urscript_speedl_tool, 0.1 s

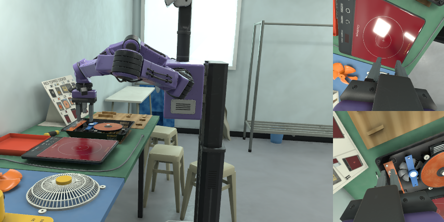R -470 402 1717, -2 100 1, 96 2 -29, 14. L -338 331 1268, 0 100 -1, 100 0 6, 41. Base. Camera 510, 1 22 98, 100 -4 0

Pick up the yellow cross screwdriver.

speedl(in_tool([-0.132, 0.052, -0.011, 0.29, -0.03, -1.46]), a=5) # right
rq_move(207) # right
speedl(in_tool([0.000, 0.000, 0.000, 0.00, 0.00, 0.00]), a=5) # left
rq_move(145) # left
set_base([0.000, 0.000, 0.00])
